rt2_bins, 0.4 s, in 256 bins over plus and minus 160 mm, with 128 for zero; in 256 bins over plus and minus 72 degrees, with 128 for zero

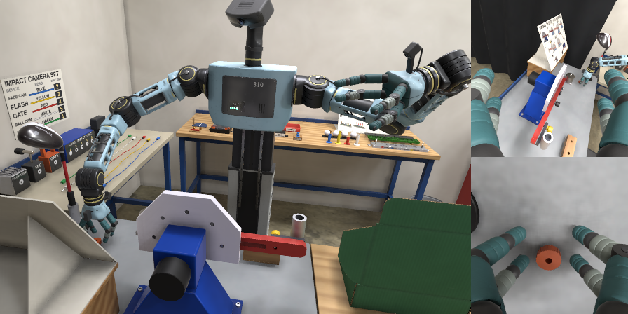R 455 -439 826, 0 0 -100, -6 100 0, 47, tips 18 -32 131, 19 32 131, -19 32 131, -19 -32 131. L 542 303 1379, 39 -87 -30, -87 -45 20, 112, tips 18 66 131, 19 -66 131, -19 -66 131, -19 66 131. Base. Camera 1203 191 1513, -90 -19 -39, -22 97 4

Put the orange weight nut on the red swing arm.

0 128 128 127 128 128 128 162 128 133 128 128 123 128 128 123 128 128 133 128 128 128 128 128 128 128 0 128 128 128 128 128 128 128 128 128 128 128 128 128 128 128
